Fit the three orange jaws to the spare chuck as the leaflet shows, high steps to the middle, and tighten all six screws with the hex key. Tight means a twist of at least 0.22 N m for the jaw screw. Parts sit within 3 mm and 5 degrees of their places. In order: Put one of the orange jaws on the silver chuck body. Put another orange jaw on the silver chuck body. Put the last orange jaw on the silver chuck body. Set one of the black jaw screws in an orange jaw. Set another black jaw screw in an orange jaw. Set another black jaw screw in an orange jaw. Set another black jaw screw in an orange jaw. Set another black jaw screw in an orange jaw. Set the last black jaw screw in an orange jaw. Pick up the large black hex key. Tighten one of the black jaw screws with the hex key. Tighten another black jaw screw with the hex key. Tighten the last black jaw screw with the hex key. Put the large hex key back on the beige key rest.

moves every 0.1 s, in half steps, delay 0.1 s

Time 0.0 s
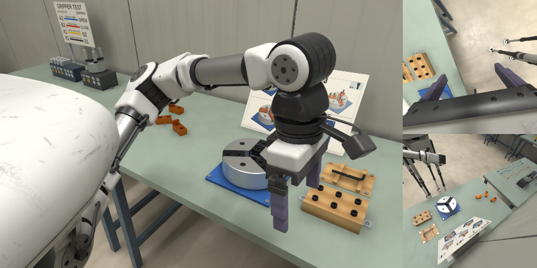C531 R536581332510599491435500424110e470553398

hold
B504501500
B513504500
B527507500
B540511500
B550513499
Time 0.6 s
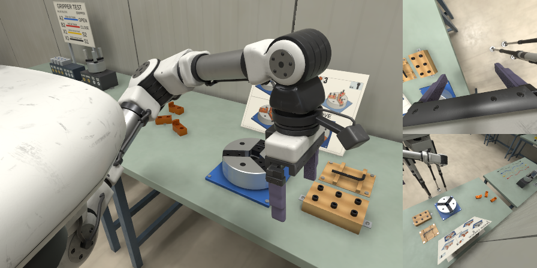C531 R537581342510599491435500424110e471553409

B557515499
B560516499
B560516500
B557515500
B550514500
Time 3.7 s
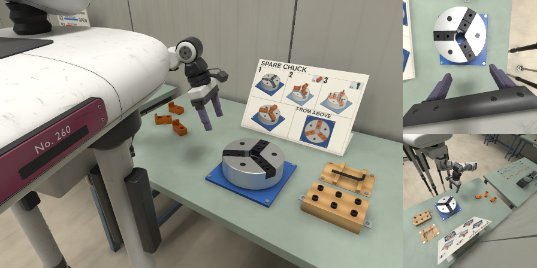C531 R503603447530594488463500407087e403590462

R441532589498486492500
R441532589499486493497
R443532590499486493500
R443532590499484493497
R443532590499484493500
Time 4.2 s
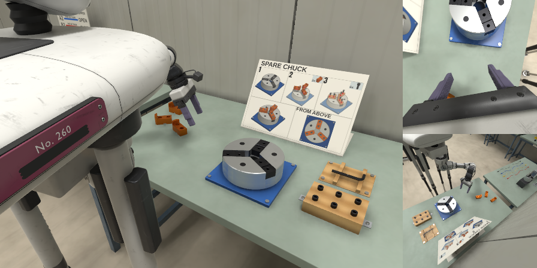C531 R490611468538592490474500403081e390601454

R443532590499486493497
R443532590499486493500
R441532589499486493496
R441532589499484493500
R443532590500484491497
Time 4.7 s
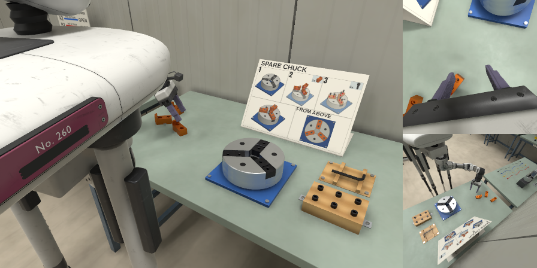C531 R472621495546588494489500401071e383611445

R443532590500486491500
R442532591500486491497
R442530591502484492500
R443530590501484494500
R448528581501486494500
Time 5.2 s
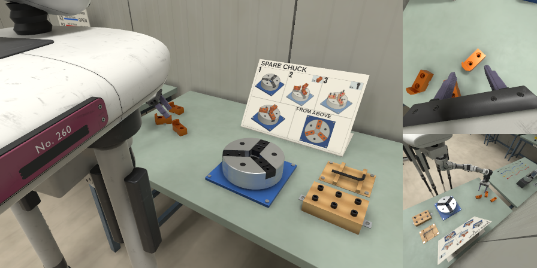C531 R457629519554584501502500400065e383613445

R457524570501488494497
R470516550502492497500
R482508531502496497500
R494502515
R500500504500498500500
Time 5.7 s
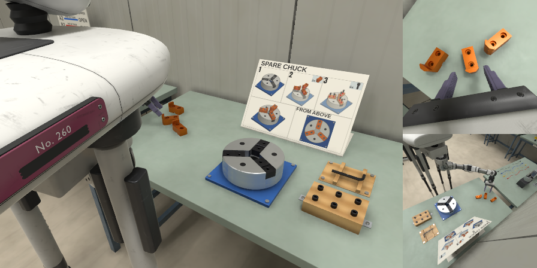C531 R448634532557582505509500400062e386613447

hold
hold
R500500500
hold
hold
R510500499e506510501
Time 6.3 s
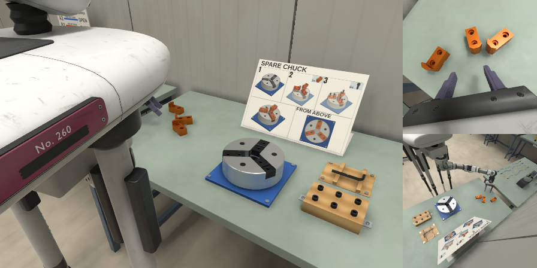C531 R448634533557582506510500401062e386613447

R523500497500498500500
R545500493500496500500
R560500490502496501500
R564502488500496500500
R556500490500494500500
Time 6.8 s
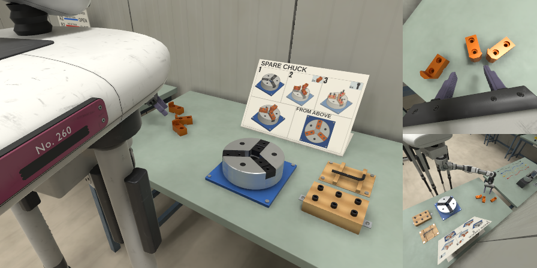C531 R458634531557582508513500401062e389615449

R541498493
R525498496
hold
R503502499
hold
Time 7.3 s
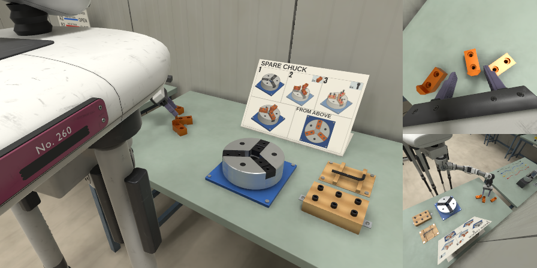C531 R466634530556582509515500401062e390615450

hold
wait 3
R505498498
R513498498
R520496497501500498500
R523496497499500497500
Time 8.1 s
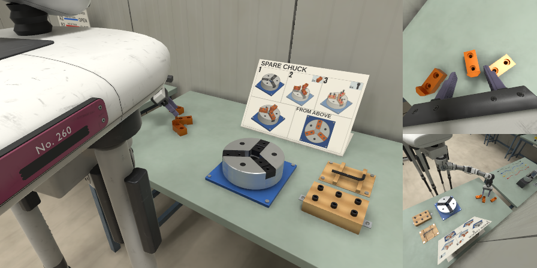C531 R468634529557582509515500401062e391616450

R521496496
R518498496
hold
R503500499501498498500
hold
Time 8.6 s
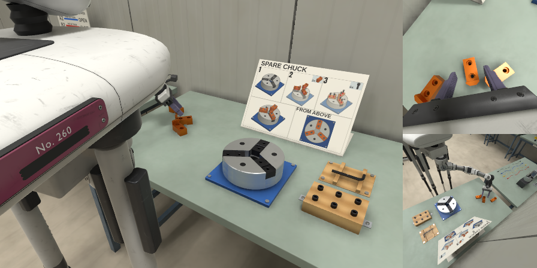C531 R472633528557581508515500401062e392616451

R500500500500500500500
hold
R500500500
hold
hold
R502508501500500500497
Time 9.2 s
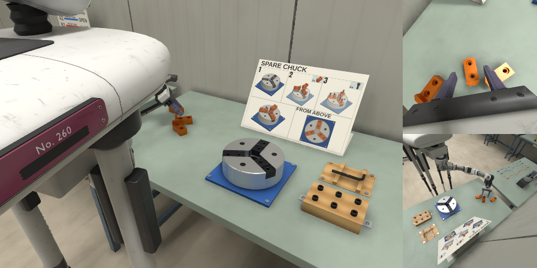C531 R472633528558581509515500401062e392616451

R503520502500500500491
R506534501499502502500
R509542500499502502487
R509540500
R508532502
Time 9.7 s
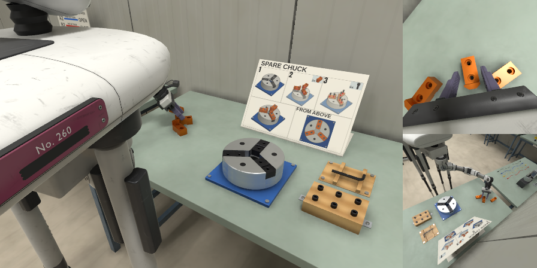C531 R473641529557582508514499401049e393618451

R504522500
R503516499500502500460
R503518499501502503460
R501518503501500503465
hold
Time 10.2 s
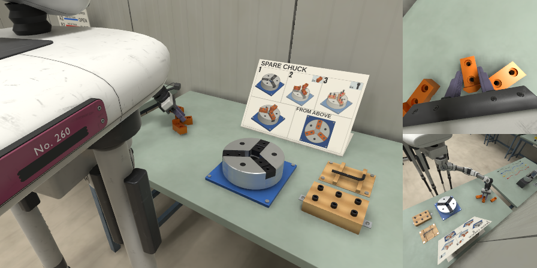C531 R474642528557582508514499401035e394620450

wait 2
R501508503
R502494501
R507470495502498501500
R516446484501494498500
R527436467500490500500
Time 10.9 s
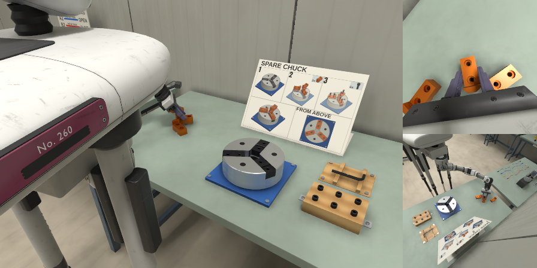C531 R476637527557582509516500401035e393618451

R541442452500488500500
R555452439500484500500e497498498
R561460431500480500500
R566462427500480500500
R567462425498480499500
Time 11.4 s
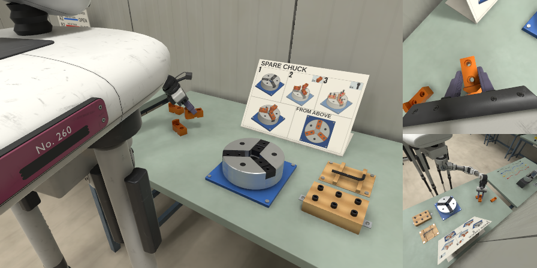C531 R489626513554582517530500405035e392616451

R565464424498478499500
R565468424500478500500
R567474425500480500500
R568478423498480499500
R568484423500478500500e549478532
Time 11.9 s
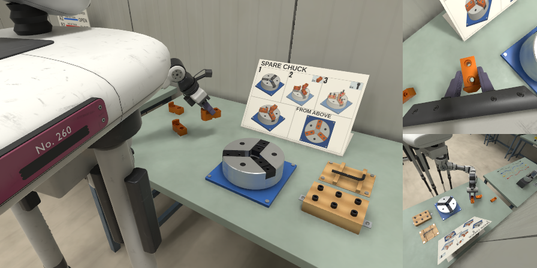C531 R508617491550582528549500413035e399608457

R566492422500478500500
R569498422501478498500
R569502422499480497500
R567508421498480499500
R567512421500478500500
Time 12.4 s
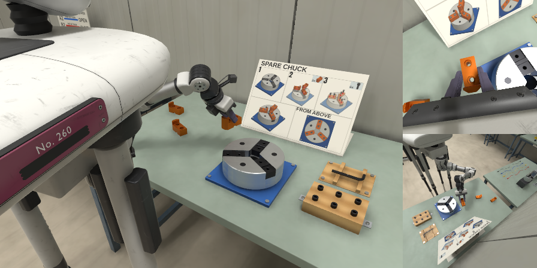C531 R526617470544582537566499425035e418602466

R569514422500478500500
R567514421500480500500
R560512428500482500500e606456507
R550510439500484500500e586436502
R535506458500488500500
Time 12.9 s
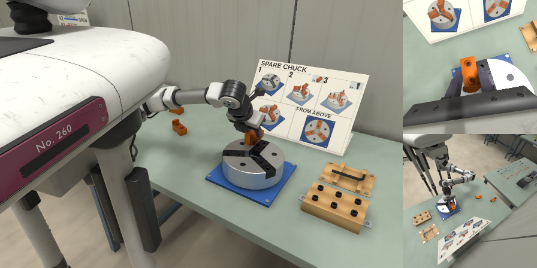C531 R542620452537582544577500437035e441595470

R521504475498492499500e537462495
R509500489
R502498497
hold
hold
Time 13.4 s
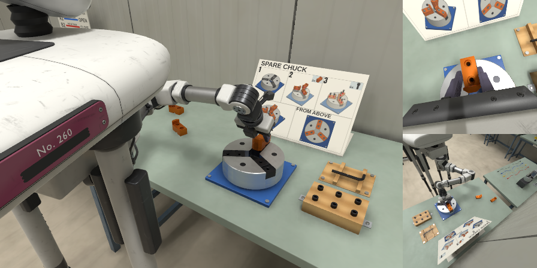C531 R546621447535582546580499440035e450587469

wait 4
R500500500
R501502498499500502500
R501506498
R501506498499500502500
R500506500
R500506500
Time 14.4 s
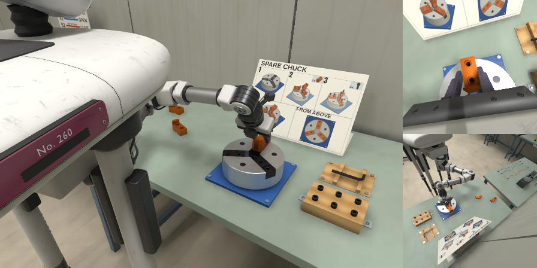C531 R546622447534583545580500440035e450587469

hold
R500504500
R500504500
hold
hold
R500504500499500502517
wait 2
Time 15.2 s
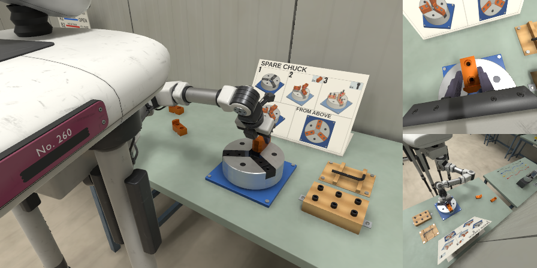C531 R546622447534583545580499440035e450587469

hold
hold
hold
R500494500
R498484499
R495468497
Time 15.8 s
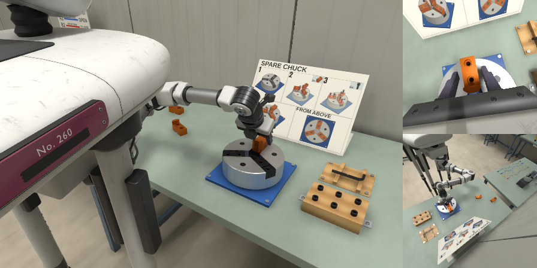C531 R546622447533583545580500440052e450587469

R490450497500498500500e495450497
R480450507500492500500e484438496
R464464523500484500500e465446497
R446490543499476502503e448468499
R430510560496468503500e431466496
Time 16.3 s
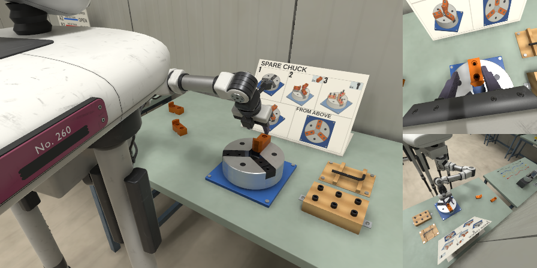C531 R541612449531583547584500445052e447576469

R421522568496464503500e424466492
R419526572497462501500
R420528570497462501500
R420528570496462503500
R417526571496462503500
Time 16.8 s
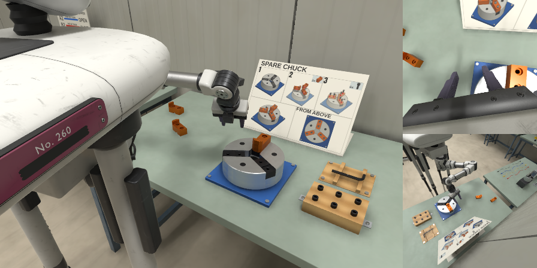C531 R519618468512585552598500478055e424573467

R417526571497464501503
R420526570497462501500
R420526570497462501500
R421526568497462501500
R418528569497462501500
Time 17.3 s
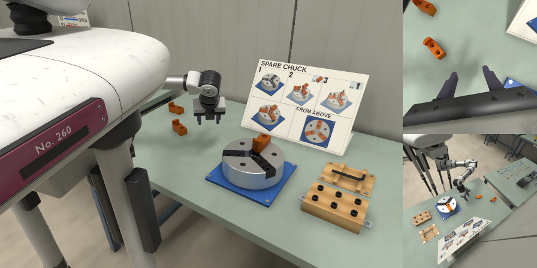C531 R497625487494587550599500513058e409577463

R421528568497462501503
R421528568498464499500
R426524564498466499500
R432520556498468499500
R449516542498476499500
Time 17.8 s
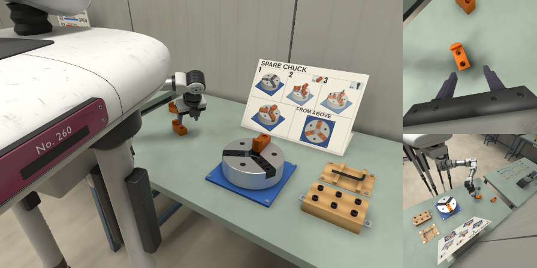C531 R477632505478588543590500544061e400581460

R466512529500484500500
R482506515500492500500
hold
hold
R500500500
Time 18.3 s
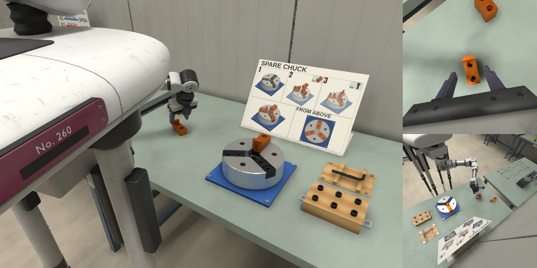C531 R470634510475588539584500554061e398581459

hold
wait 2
R499508502
R500518504500500500493
R498532508
R497540510500500500488
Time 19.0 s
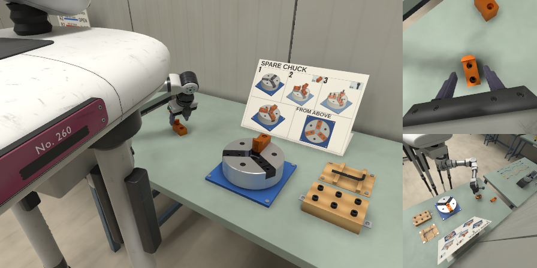C531 R470638511475588540585500553061e398583459

R495540509
R496534507501500498487
R498522503
R499512502500500500500
hold
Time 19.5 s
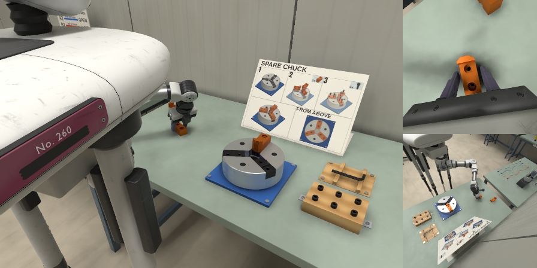C531 R469645512475588540584500554048e398587459

R500502500
R500500500500500500460
R500500500500500500460
R500500500500500500465
hold
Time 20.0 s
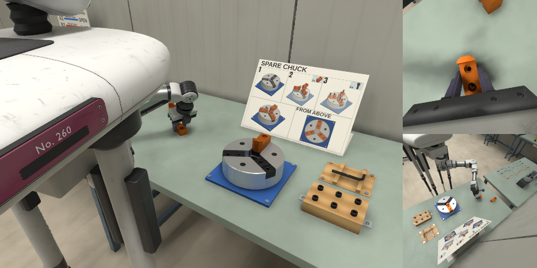C531 R469646512475588540584500554035e398587459

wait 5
R500490500
R501476498
R507458492
R514446483
R528446465500502500500
R541452452e524452506
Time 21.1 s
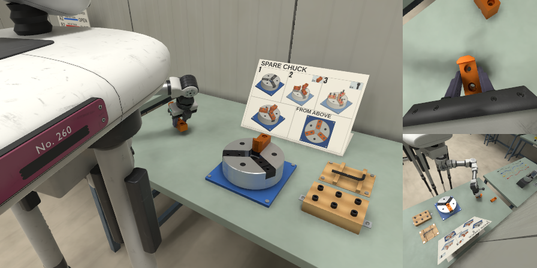C531 R471637510475588540584500554035e399582459

R554460436500502500500e536428506
R560468426500504500500e544428506
R565472420e549454511
R565474420500504500500
R566474418e562464512
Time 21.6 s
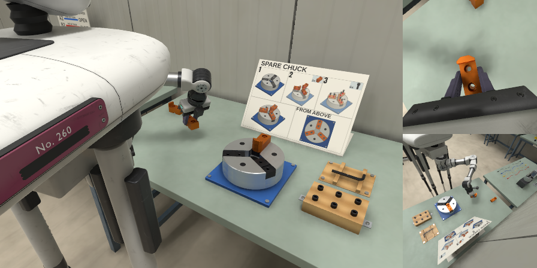C531 R486627491476588541586500551035e411568462

R566474418500504500500e569446504
R565474420e573456504
R565474420498504499500
R567474421498504499500
R567472421500504500500
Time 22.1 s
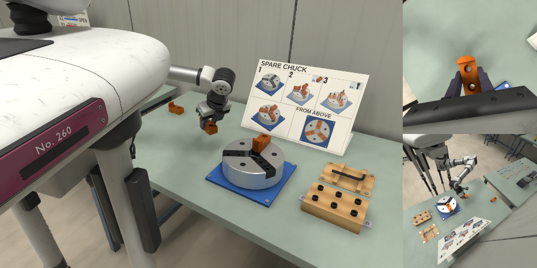C531 R504621470478588541588500548035e430559464

R565472420499504502500
R565474420500504500500
R565476420500504500500
R565478420500504500500
R563486423500504500500
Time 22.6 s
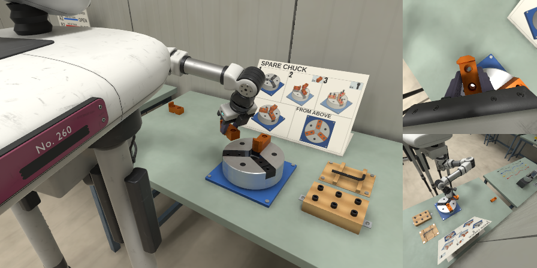C531 R522614448479588542590500545035e454554461

R561498427
R558512429498504499500e582512479
R555520434e578518479
R546526441500504500500
R538526452
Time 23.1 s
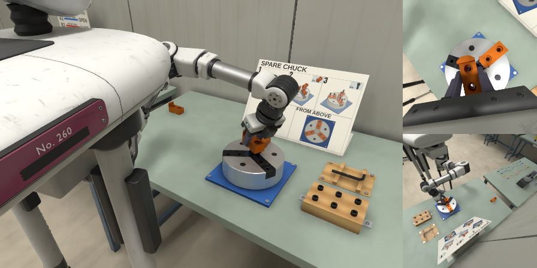C531 R537616429480588542591500542035e476556456

R527524467
R517516482501502498500
R507508492
hold
hold
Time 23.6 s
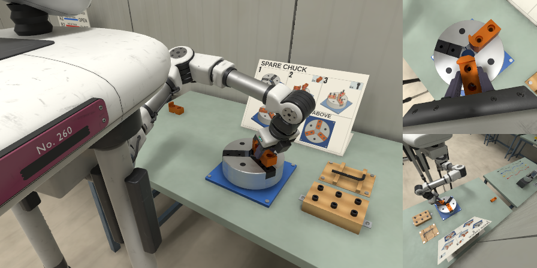C531 R542621423481588543592499540035e482558453

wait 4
R500502500
R499506497
R499510497
R499514497
R500516500499500502500
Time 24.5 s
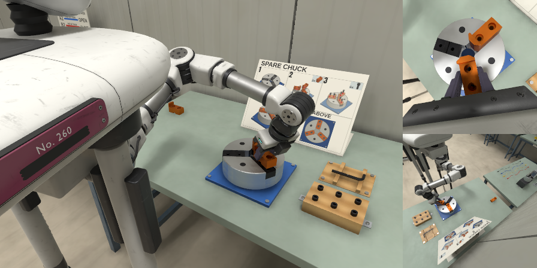C531 R542622423482588543592499540035e482558453

R500516500
R500512500
R498508499
R500506500
hold
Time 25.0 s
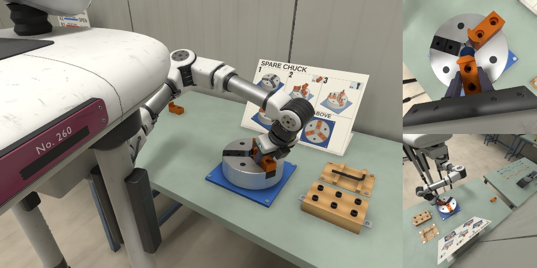C531 R542626423481588543592500540035e483560454

hold
R500504500498502499517
hold
R500504500500500500500
hold
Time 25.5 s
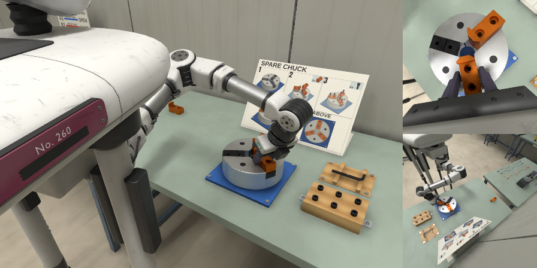C531 R542626423482588543592500540052e483560454

hold
hold
R501494498
R501484498
R501466498
R500446500
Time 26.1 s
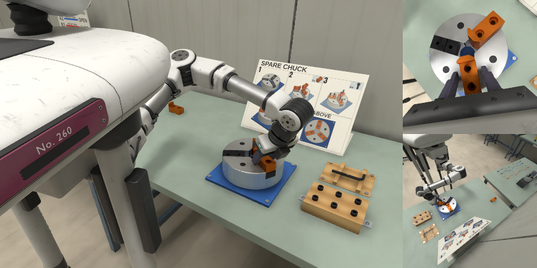C531 R542625422482588543592500540052e483559454

R491442511500498500504
R481450530502496501500
R467466555502494501508e450488520
R455480576502492501500
R448496590502490501500
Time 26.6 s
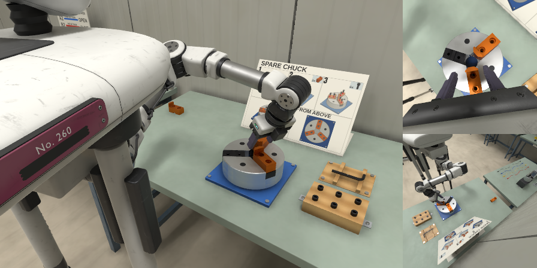C531 R537612430480588543590500543060e471553457

R446504593503490502500
R447510594503490504500
R446516593503490504500
R445520595503490502503
R445518595503490502500
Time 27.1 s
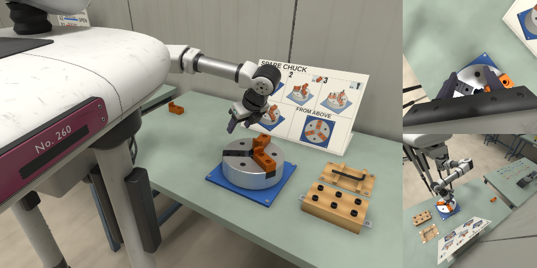C531 R524613453475587543586501550060e455554461

R445518595503490502500e434516511
R446518593503490502500
R446518593503490502500
R445518595503490502500
R445518595503492502500
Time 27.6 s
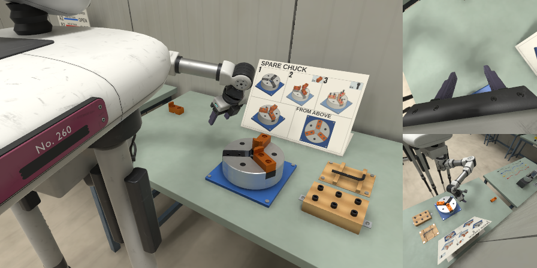C531 R510618478469585542581501558063e438557464

R445520595503492502500
R447518594503490502500
R446518593503490502500
R446518593503490502500
R446518593502490501500
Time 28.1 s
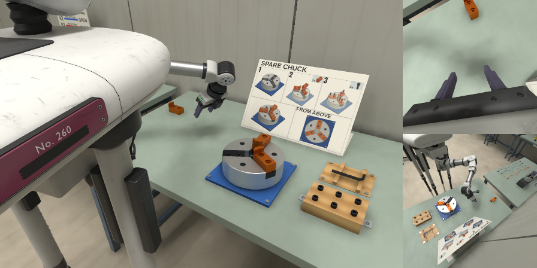C531 R493624506463584541575501566063e426561464

R447518594502492501500
R447518594503492502500
R446520593503490502500
R446518593503490502500
R446518593503490502500
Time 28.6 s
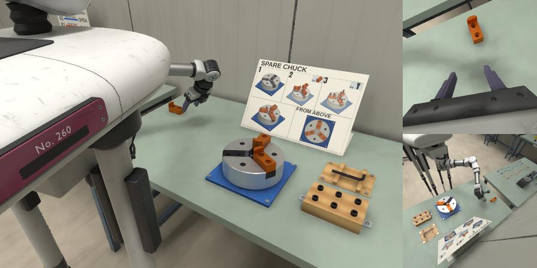C531 R479629531458582539569501572063e424567465

R447518594503492502500
R450518589503492502500
R456516579503492502500
R468510562503494502500
R479506541
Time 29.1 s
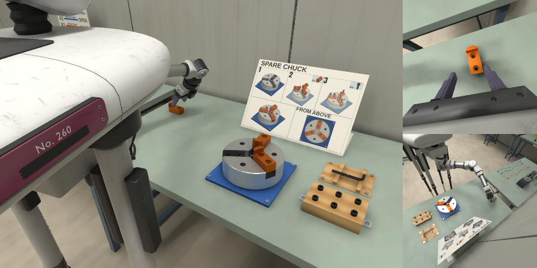C531 R465634554453581536563501578063e431574468

R490504522
R498502508
hold
hold
hold
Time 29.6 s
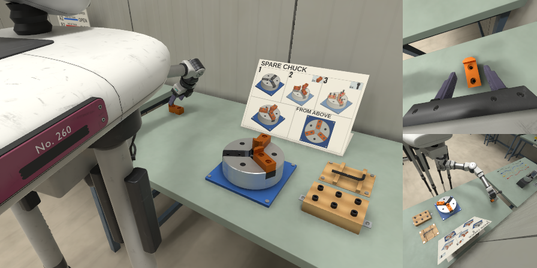C531 R463634558453580537562501578063e432576468

hold
R499508502500498500496
R498518503500498500490
R496532507
R495538509503500499486
R493538508
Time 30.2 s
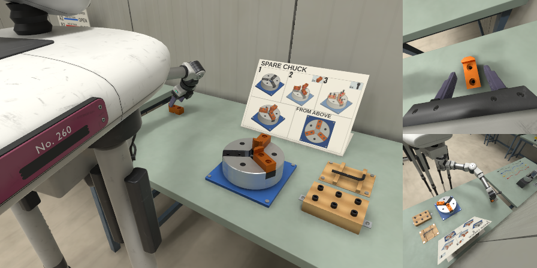C531 R463638559453580536562501579059e433578469

R494532506
R495520504
R499512502
hold
hold
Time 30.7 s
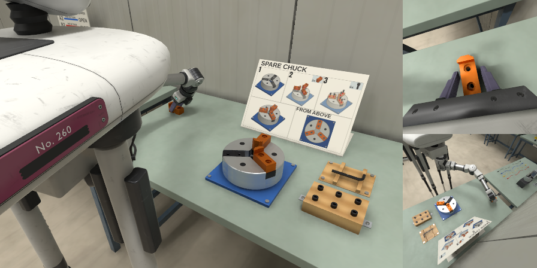C531 R461645561453580537562500579049e433582469

R500500500500500500460
R500500500500500500460
R500500500500500500460
hold
R500500500500500500462
hold
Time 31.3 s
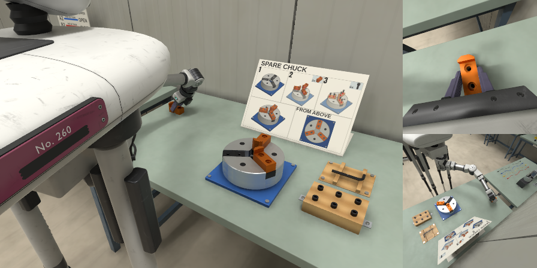C531 R461645561453580537562500579035e433582469

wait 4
R500488500
R501474498
R504458493500504500500
R508448486500510500500
R515452474500518500500
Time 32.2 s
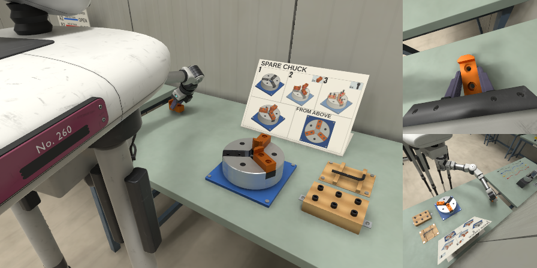C531 R462639560454580538563500577035e430577468

R521466462500524500500
R526480450500532500500
R529486443500536500500
R533490441500538500500
R534492439500538500500
